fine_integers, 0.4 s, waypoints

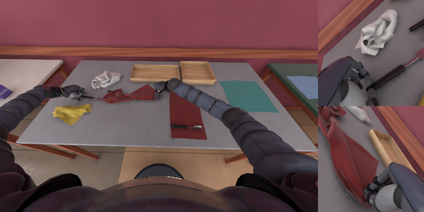R 636 6 15, 14 4 -99, 77 62 14, 0, tips 15 43 123, 21 51 126, 4 49 125, -12 47 122, -28 49 109. L 621 549 5, 13 -6 -99, -97 20 -14, 3, tips 17 -34 106, 18 -59 109, 6 -45 62, -10 -43 55, -22 -42 51. Base. Head 0 54. Camera 122 0 585, 58 0 -81, 0 -100 0
63601,559,1471,13096,27328,1525,0,1470,4341,12302,2096,5112,12589,415,4864,12485,-1216,4729,12152,-2781,4871,10944,62106,54875,530,-19420,23863,-2005,293,1676,-3384,10595,1815,-5855,10854,639,-4499,6224,-1032,-4319,5550,-2202,-4198,5100,0,0,0,-6,9495

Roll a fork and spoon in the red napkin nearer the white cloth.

63615,586,1281,13150,27428,1434,0,1620,5042,12057,2033,4445,12351,378,4687,12370,-1216,4722,12153,-2771,4868,10944,62068,54908,528,-19474,23911,-2144,0,1734,-3797,10357,1923,-5246,10497,644,-4418,6292,-1055,-4353,5529,-2161,-4193,5097,37,0,-2,-10,9492
